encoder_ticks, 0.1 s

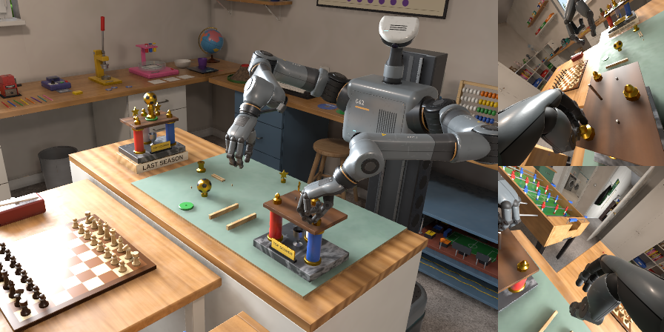R joints 97 65 -86 105 77 -58 52, 657 -109 250, 0 0 -100, 97 25 0, 30, tips 17 24 124, 26 70 124, 6 70 124, -13 40 67. L joints 73 70 -66 97 102 -51 -15, 653 174 177, 4 -3 -100, -59 80 -5, 0, tips 6 -46 117, 25 -59 124, 6 -57 123, -13 -42 59. Torso joints 559. Base. Camera 1519 835 799, -63 -67 -40, -73 68 2
3150,2792,1070,3239,2930,1392,2645,30,17,24,124,26,70,124,6,70,124,-13,40,67,2878,2842,1298,3147,3211,1470,1881,0,6,-46,117,25,-59,124,6,-57,123,-13,-42,59,559,0,0,2048

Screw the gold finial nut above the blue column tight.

3151,2794,1071,3244,2927,1391,2649,30,17,24,124,26,70,124,6,70,124,-13,40,67,2875,2850,1296,3160,3212,1466,1888,34,14,-20,124,26,-74,125,6,-72,125,-14,-41,65,559,0,0,2049
